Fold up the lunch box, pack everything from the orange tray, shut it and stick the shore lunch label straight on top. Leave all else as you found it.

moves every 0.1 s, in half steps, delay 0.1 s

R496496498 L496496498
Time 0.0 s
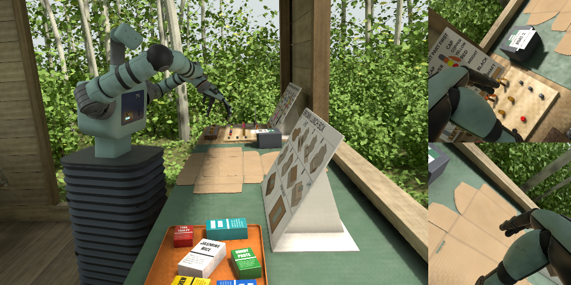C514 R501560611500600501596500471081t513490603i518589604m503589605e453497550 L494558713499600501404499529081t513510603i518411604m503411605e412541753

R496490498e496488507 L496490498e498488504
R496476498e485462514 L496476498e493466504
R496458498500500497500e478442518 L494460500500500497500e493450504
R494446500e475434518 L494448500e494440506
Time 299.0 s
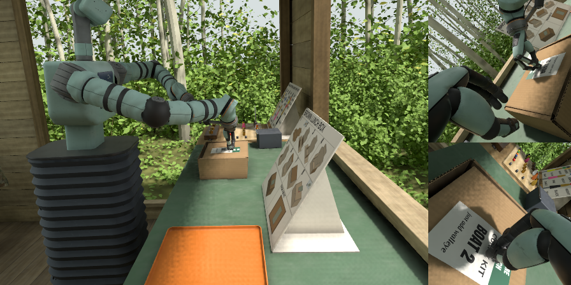C514 R513588578499600500521500598000t511541602i517536603m503540604e454537507 L485568626532591474429541557024t513479605i518443605m504443605e418509712

hold
R486502500
R475502499
R469502499
R466500499e495498480
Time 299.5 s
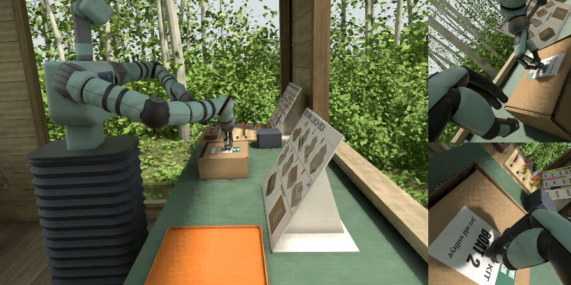C514 R510588579499600500521500598000t511541602i517537603m503540603e453537505 L485568627532591474429541557024t513479605i518443605m504443605e418509712

R463500499e495496480
R462500500
R460500502
R460500502
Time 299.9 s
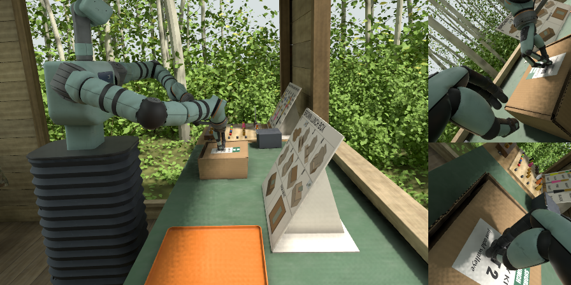C514 R501589579500600500521500598000t511541602i517537603m503540604e451537499 L485568627532591474429541557024t513479605i518443605m504443605e418509712

R466500502
R473496501
R483486500
R490476498
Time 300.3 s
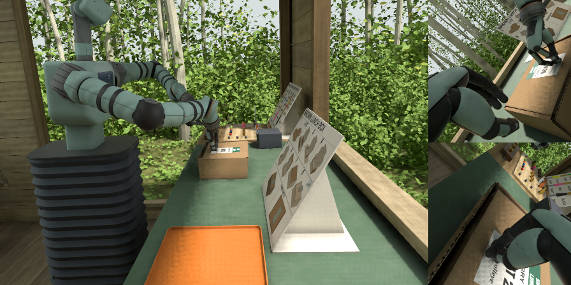C514 R496588580499600500521500598000t511541602i517537603m503540604e450537496 L485568627532591474429541557024t513479605i518443605m504443605e418509712

R493480498
hold
R499496499
hold
hold
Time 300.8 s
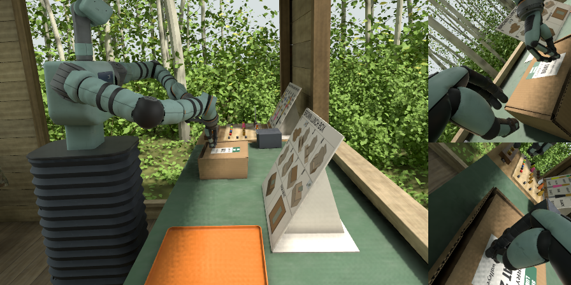C514 R495585580499600500521500598000t511541602i517537603m503540604e451535495 L485568627532591474429541557024t513479605i518443605m504443605e418509712

hold
R497498497
R499498496
hold
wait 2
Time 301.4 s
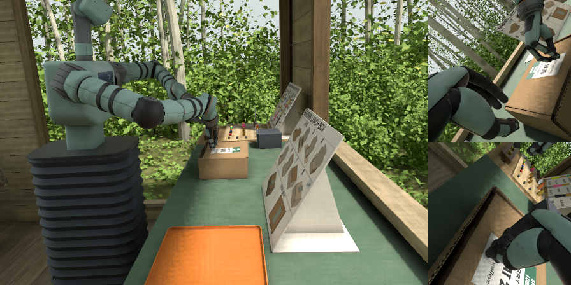C514 R495586579499600500521500598000t511541602i517537603m503540604e450535495 L485568627532591474429541557024t513479605i518443605m504443605e418509712

Rt506523486i498485491m501493496
Rt503504497i500502499m500506500
Rt502481502i501522503m499520502
Rt502472503i502526502m500520502
Ri500521501m500514501
Ri499512499m501510500
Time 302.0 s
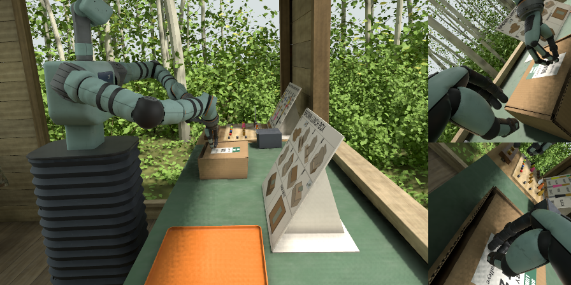C514 R495586579499600500521500598022t512523604i519558606m503558606e450535495 L485568627532591474429541557024t513479605i518443605m504443605e418509712

hold
hold
hold
Rm500501500
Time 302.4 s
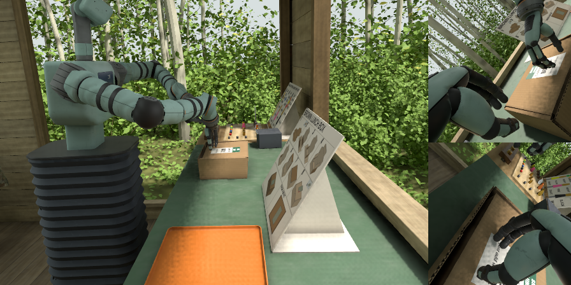C514 R495586579499600500521500598040t513513605i518566605m503566605e450535495 L485568627532591474429541557024t513479605i518443605m504443605e418509712

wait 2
R500498500
R501498499
R501500499
R501506499
R501512499
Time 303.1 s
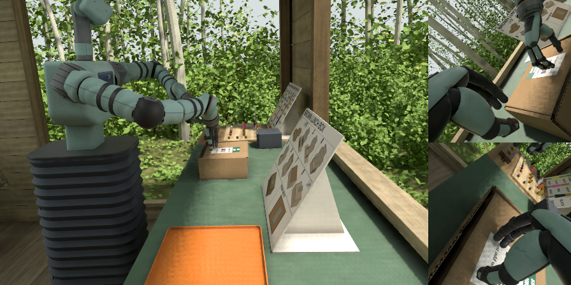C514 R496586579499600500521500598040t513513605i518566605m503566605e451535496 L485568627532591474429541557024t513479605i518443605m504443605e418509712

R501514499
R506510497
R513504496
R521502496
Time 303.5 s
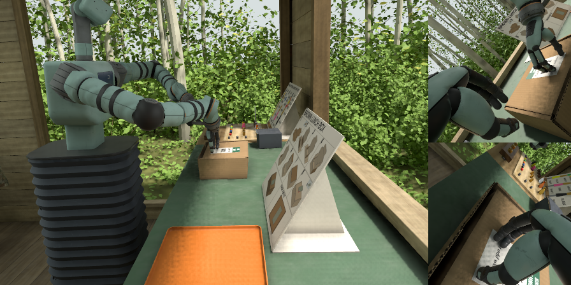C514 R497588579499600500521500598040t514513605i518566605m504565605e451537497 L485567627533591474429542557024t513479605i518443605m504443605e418509712

R533502497
R541502497
R545502496t498500500m500502501
R547502494t498500499
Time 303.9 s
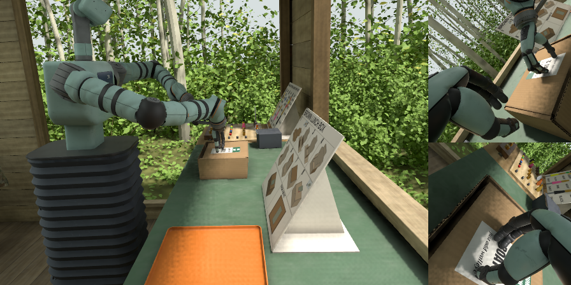C514 R503588579499600500521500598040t514513605i518566605m504564605e452536500 L485568627532591474429541557024t513479605i518443605m504443605e418509711

R545504493t497500499m500503501
R545504493m499503501
R545502493m499503501
R541502491t500500501
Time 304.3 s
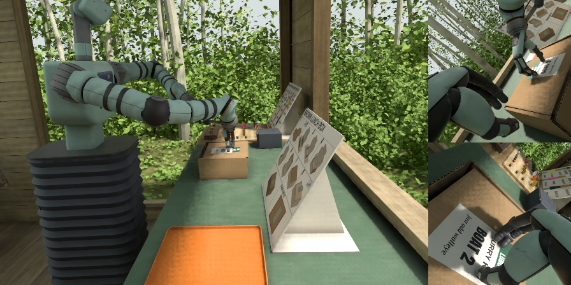C514 R513588579499600500521500598040t512513604i518565605m504565605e455536507 L485568627532591474429541557024t513479605i518443605m504443605e418509711

R534502492m499503502
R521504496t501500501m499503502
R509504497
hold
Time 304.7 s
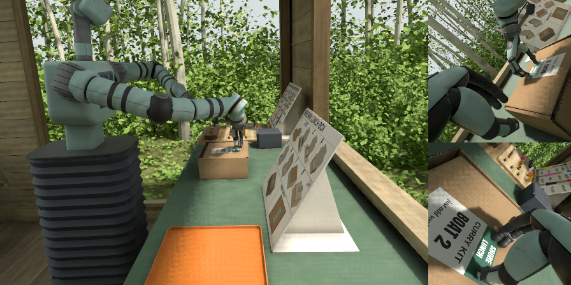C514 R521588578499600500521500598041t514512605i518566605m503565605e456535514 L485568627532591474429542557024t513479605i518443605m504443605e418509711

Rt498501499m499503501
hold
R500494494t498502499
R497472494
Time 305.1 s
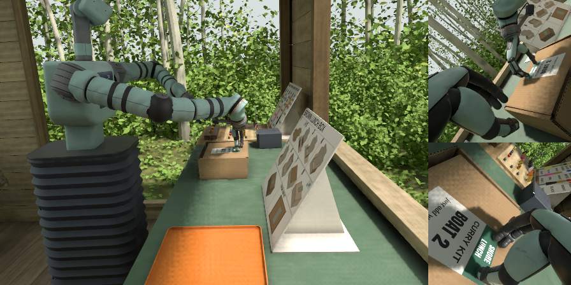C514 R521588578499600500521500598040t513513604i518566605m503566605e456535514 L485568627532591474429541557024t513479605i518443605m504443605e418509711

R492452494501502499500t500500501m500501500
R483444488501504499500t500499500m501498499
R470446474504510499500
R453452453507518499500
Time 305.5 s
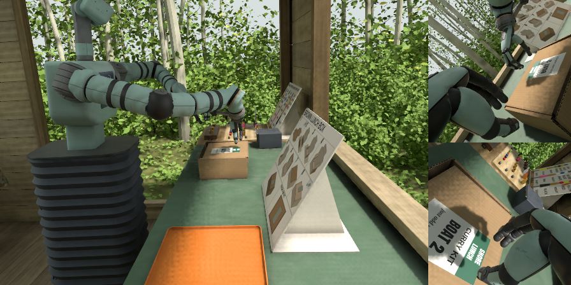C514 R518577575500600501525499597041t512513604i518566605m503567605e456530504 L485568627532591474429541557024t513479605i518443605m504443605e418509712

R442460436509526497500e460482391
R437462430510530496500
R435466429511530497500
R435468426511530497500
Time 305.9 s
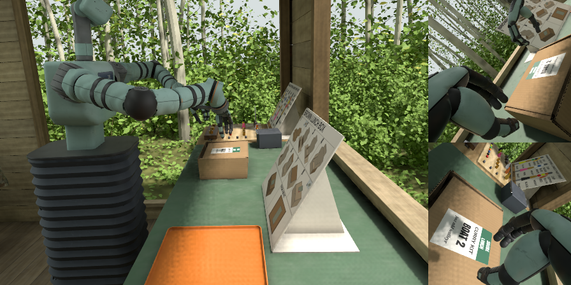C514 R507569562505600507543492590041t512513604i518566605m504566605e448527486 L485568626532591474429541557024t513479605i518443605m504443605e418509712

R437468428511528497500
R438468432511528497500
R452476449509522497500
R477490475
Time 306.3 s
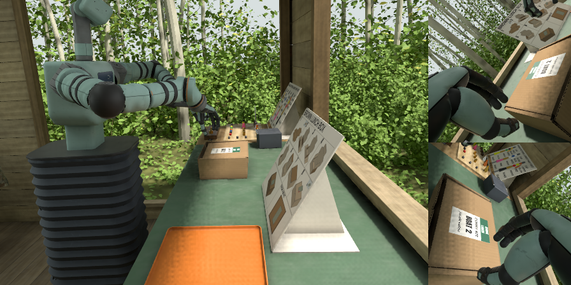C514 R493563547511598514561482577041t512513604i518566605m504566605e429520464 L485567626532591474429541557024t513479605i518443605m504443605e418509712

hold
hold
hold
hold
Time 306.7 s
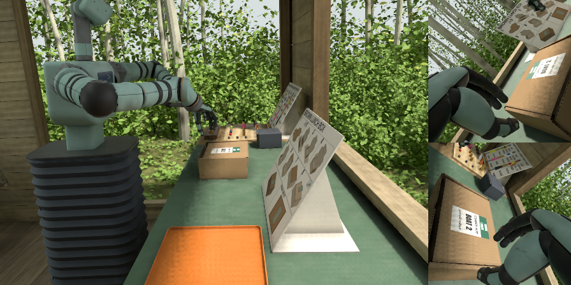C514 R493563546510598514562483577041t512513604i518566605m504566605e428520463 L485568626532591474429541557024t513479605i518443605m504443605e418509711

R494496500
hold
hold
hold
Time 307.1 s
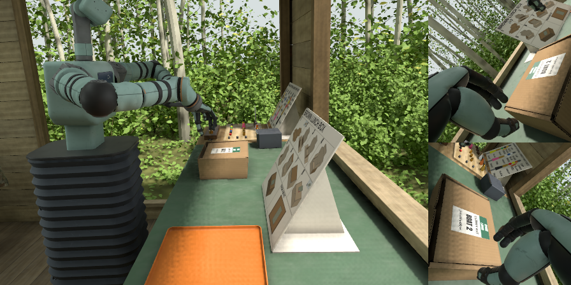C514 R492562546510598514562483577041t512513604i518566605m504566605e428520463 L485568626532591474429541557024t513479605i518443605m504443605e418509712

hold
hold
hold
hold
hold
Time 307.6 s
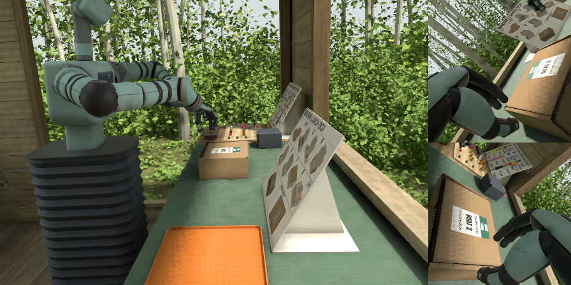C514 R493563546510598514562483577041t512513604i518566605m504566605e428520463 L485568626532591474429541557024t513479605i518443605m504443605e418509712

hold
hold
hold
hold
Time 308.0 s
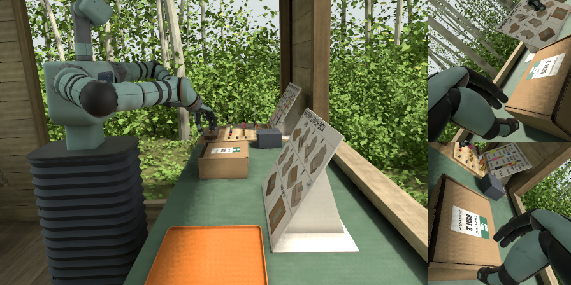C514 R492563546510598514562483577041t512513604i518566605m504566605e428520463 L485568626532591474429541557024t513479605i518443605m504443605e418509712

done
